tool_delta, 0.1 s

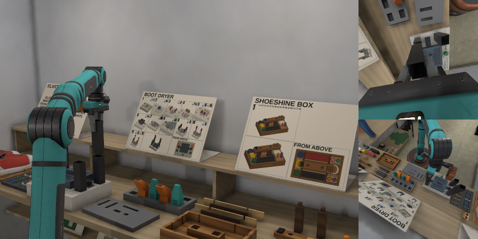R -358 370 1686, 0 100 0, -56 0 -83, 33. Camera 1461, 0 19 98, 100 0 0

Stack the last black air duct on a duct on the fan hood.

R500501502500500500467
